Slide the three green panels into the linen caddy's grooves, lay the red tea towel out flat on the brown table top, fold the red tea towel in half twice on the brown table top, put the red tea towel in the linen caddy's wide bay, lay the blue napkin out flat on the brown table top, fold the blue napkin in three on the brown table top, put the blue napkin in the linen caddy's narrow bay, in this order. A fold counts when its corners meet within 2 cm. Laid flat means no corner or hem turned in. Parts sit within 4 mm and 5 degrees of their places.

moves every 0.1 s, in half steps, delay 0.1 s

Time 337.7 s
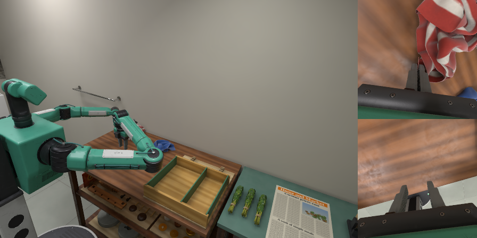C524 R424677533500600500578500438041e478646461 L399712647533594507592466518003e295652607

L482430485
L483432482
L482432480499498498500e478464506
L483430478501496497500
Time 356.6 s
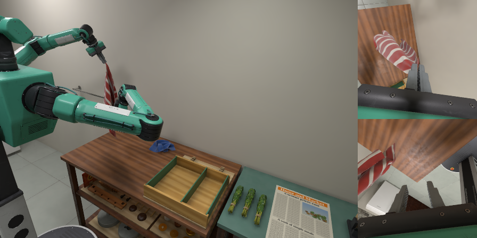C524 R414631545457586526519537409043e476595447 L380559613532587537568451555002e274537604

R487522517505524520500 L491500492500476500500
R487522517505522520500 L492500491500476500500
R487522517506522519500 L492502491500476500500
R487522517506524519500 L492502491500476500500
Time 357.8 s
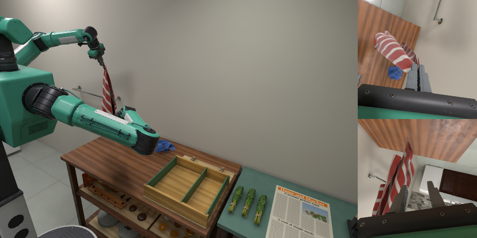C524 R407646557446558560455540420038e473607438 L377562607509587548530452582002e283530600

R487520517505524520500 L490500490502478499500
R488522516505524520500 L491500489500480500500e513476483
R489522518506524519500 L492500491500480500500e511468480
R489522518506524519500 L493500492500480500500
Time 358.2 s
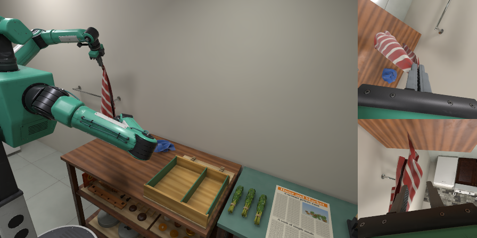C524 R405651561449549571437535431038e470612437 L376563605500587549516452586002e285524597

R488520516505522520500 L491500492500482500500
R489520518505522520500 L492502493500484500500e511490491
R489522518505524518500 L492502493500484500500e511482487
R490522515505524518500 L493500492500486500500e510480485
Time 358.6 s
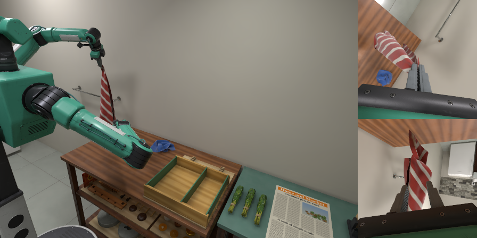C524 R403656565455538581422526444038e464623435 L375563604493587549504452587002e287520594

R490522515505524520500 L493498492500488500500
R493522516505524520500 L493498492500488500500e508490491
R493524516506524519500 L494500494499490498500
R493522516505522518500 L495500496501492497500e507492492
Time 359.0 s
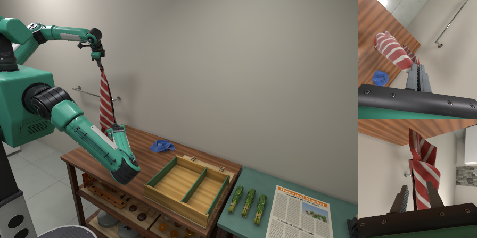C524 R402661568465530589410515459038e450641431 L375563603488587548496452587002e289516591

R490520515505522518500 L495500498500494500500e506488490
R494516513504520516500 L495498496500494500500
R493516508502516512503 Le505486488
R496510505502510508500e444532499 L496498498500498500500
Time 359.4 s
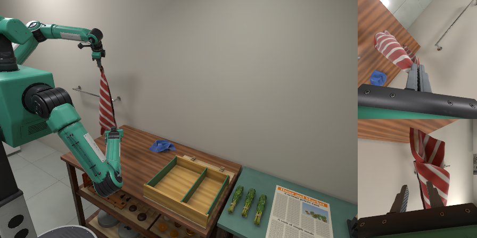C524 R401665571476523594404504474038e432655428 L375564602486587547491452587002e290514589

R497506502500506504495 L496498498500498500500
R498502501501504502500
hold
L497498499
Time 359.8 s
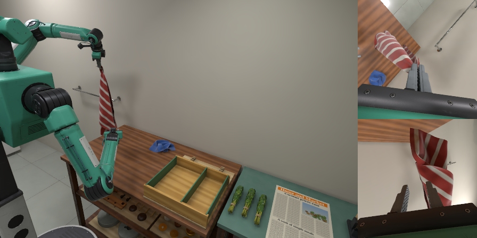C524 R400667572480521596402500479036e423660427 L374564602486587547490452587002e290512588

R497496499500500500500
hold
hold
hold
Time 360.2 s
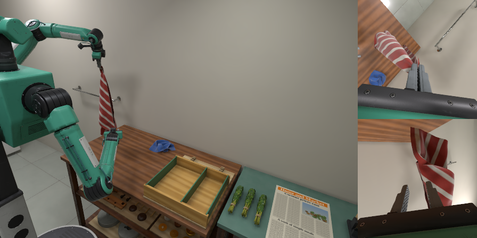C524 R400667572480521596402500480036e423660427 L374564602486587547490452587002e290512588

hold
hold
R497498499
hold
hold
hold
hold
hold
hold
R497498499
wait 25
R498496504500496500500
R499494510500492500503
R501492518501484502500
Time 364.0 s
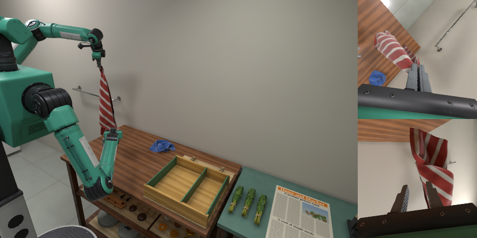C524 R400667573479521596402500479036e424660428 L374564602486587547490452587002e290512588

R499488523503478501495
R501488522503478501500
R502492520501482502500
R496490518500482500500
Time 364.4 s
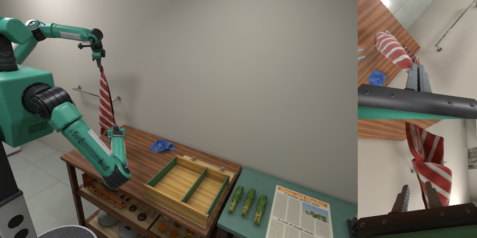C524 R400665578466519592406499466034e444648437 L375564602486587547490452587002e290512588

R497490515500484500500
R502492515500486500500
R503494514500484500503
R506492515502484499500
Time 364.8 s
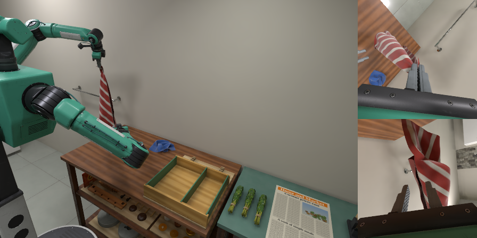C524 R401664582456518588411499455034e462629451 L374564602486587547490452587002e290512588

R504492516500484500496
R499492519500480500494
R500488528503472501500
R503486533503466501500
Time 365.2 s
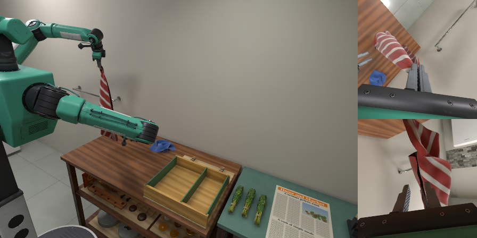C524 R403663585445517582417499445031e470608468 L375564602486587547490452587002e290512588

R506484535500466500500
R506486535500466500497
R505486534503466501500
R503486530503468501500
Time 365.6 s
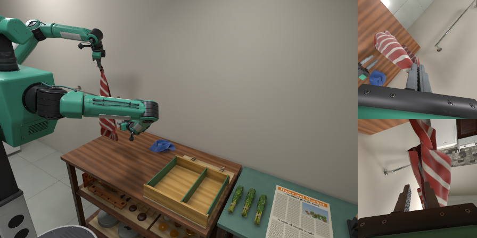C524 R405660594425515564435499424028e467590493 L375564602486587547490452587002e290512588

R503486526500472500500
R503488521500478500500
R502492512500486500500
R500496504500492500503
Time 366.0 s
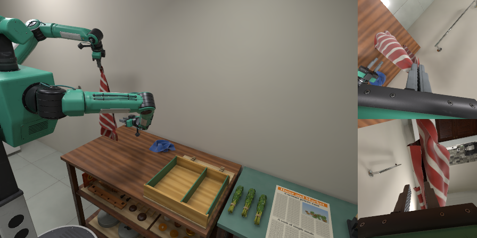C524 R406657599414514550450500414028e462587502 L374564602486587547490452587002e290512588

R498496501
R497498499502500499496
R497498499
R497498499500500500500
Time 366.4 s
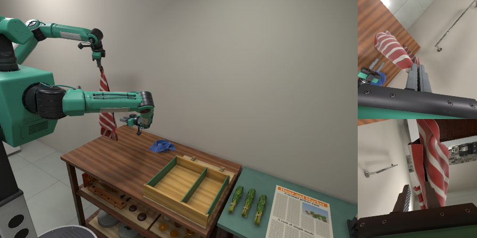C524 R406657600413514547453500412027e461587504 L374564602486587547490452587002e290512588

hold
hold
hold
R496494498
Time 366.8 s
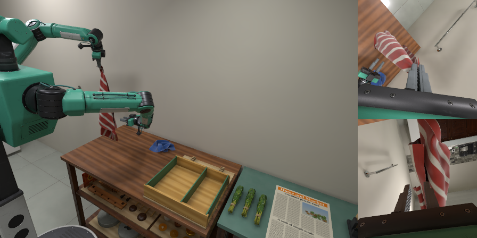C524 R406657600413514547453500412027e461587504 L374564602486587547490452587002e290512588

R493488499500502500503
R488476500501504502500
R484468500501506502494
R480462502501506502500
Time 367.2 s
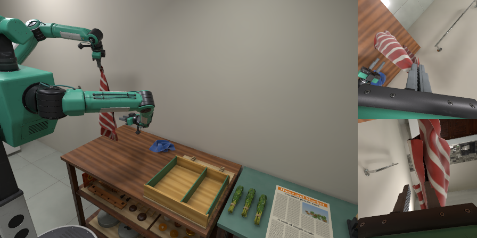C524 R405654600413513548451500413030e462586503 L374564602486587547490452587002e290512588

R480458505501508502494
R479456503501508502500
R479456503503508501500
R479456503503508501500
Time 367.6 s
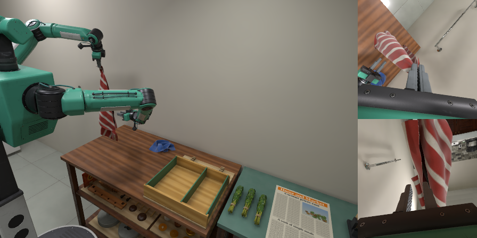C524 R401645601416512553446500416022e464582500 L374564602486587547490452587002e290512588

R479458503501508502500
R473462509501506502500
R469472515500506500503
R463486521
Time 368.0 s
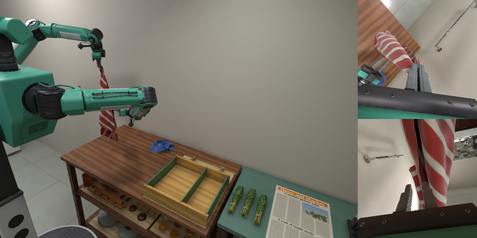C524 R396638603419510558442500419022e466579498 L374564602486587547490452587002e290512588

R461496524500502500495
R462502522
R470502519
R479500512
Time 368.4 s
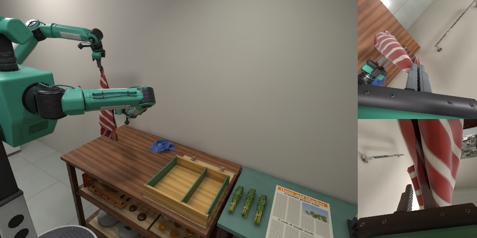C524 R389637608420510559441500419020e463580502 L374564602486587547490452587002e290512588

R487500505
hold
hold
R497498499
hold
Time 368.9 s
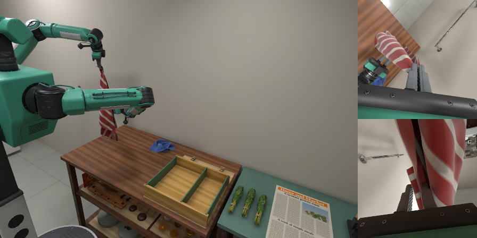C524 R387637609420510559441500419020e462581504 L374564602486587547490452587002e290512588

R497500499
R498502497
R498508497
R498516497
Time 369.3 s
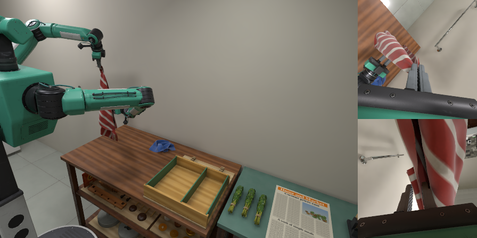C524 R387638610420510559441500419020e461581505 L374564602486587547490452587002e290512588

R499524498
R501532497
R500536496
R500538496
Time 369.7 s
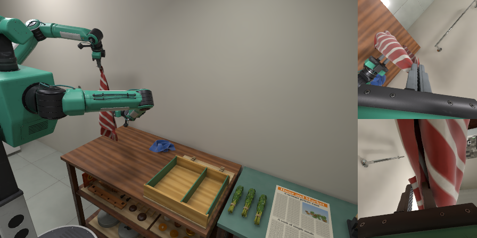C524 R387644609420510559441500419020e461585505 L374564602486587547490452587002e290512588

R501538497
R500540496
R500538496
R500538496
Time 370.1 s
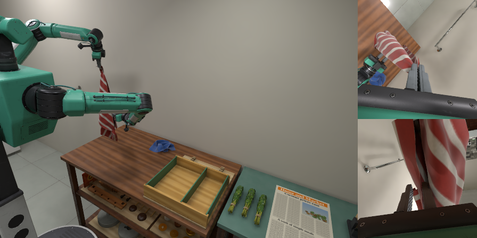C524 R388653609420510559441500419020e459590506 L374564602486587547490452587002e290512588

R502538496
R502538495501502502500
R502538495501504502500
R502538495500506500500
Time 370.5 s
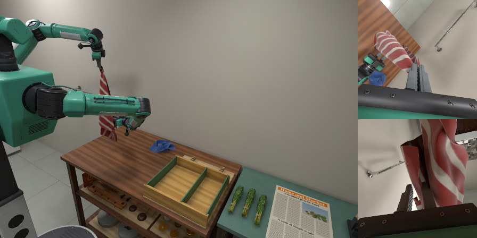C524 R388661608420510560440500420020e457596507 L374564602486587547490452587002e290512588

R502538496
R502538496503504501500
R502538495503504501500
R502534495500504500500
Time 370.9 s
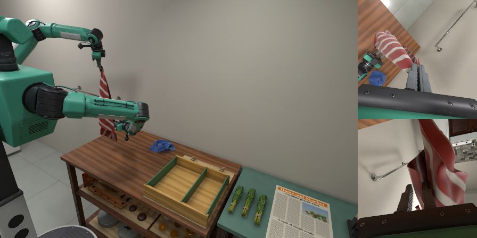C524 R389670608422509562438500422020e455603506 L374564602486587547490452587002e290512588

R500526496500504500500
R500518496
R499512498500502500500
R499504498
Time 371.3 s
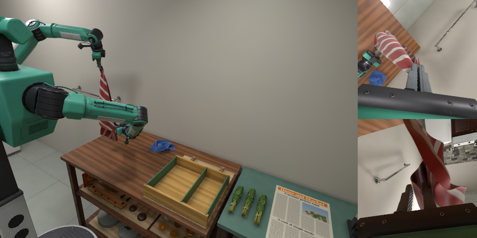C524 R390676607423508564436500423020e453608506 L374564602486587547490452587002e290512588

hold
hold
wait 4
R502498496
R507496492
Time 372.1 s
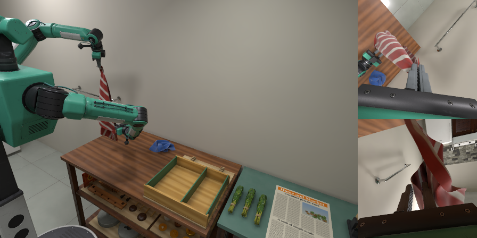C524 R390676607424509564436500423020e453609506 L374564602486587547490452587002e290512588

R507496489
R506496490
R503498494
R501498497
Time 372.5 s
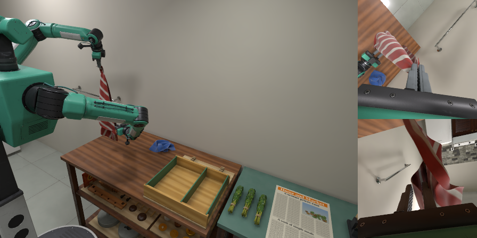C524 R391676605424509564436500423020e454608504 L374564602486587547490452587002e290512588

hold
R497498499500500500490
hold
R499498498500500500497
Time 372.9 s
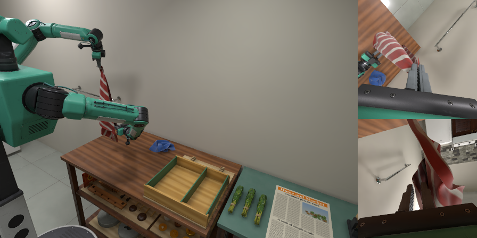C524 R392676605424509564436500423009e455608504 L374564602486587547490452587002e290512588

hold
R497496499500500500507
R497496499
R496498498500500500497
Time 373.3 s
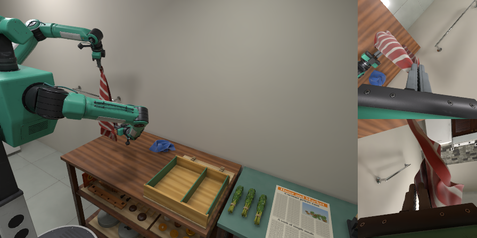C524 R392676605424509564436500423010e454608504 L374564602486587547490452587002e290512588

R498498497500500500495
R499498498
hold
hold
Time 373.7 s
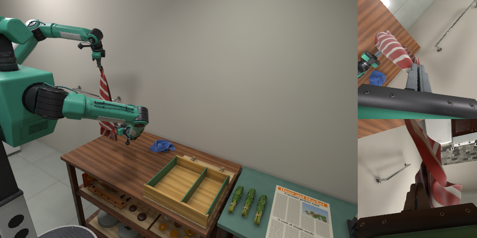C524 R392676605424509564436500423002e455608504 L374564602486587547490452587002e290512588

hold
hold
hold
hold
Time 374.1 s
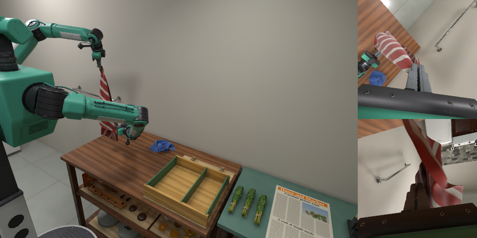C524 R392676605424509564436500423002e454608504 L374564602486587547490452587002e290512588

hold
hold
hold
hold
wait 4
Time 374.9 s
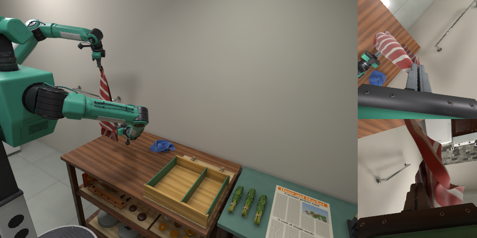C524 R392676605424509564436500423002e454608504 L374564602486587547490452587002e290512588

hold
hold
hold
hold
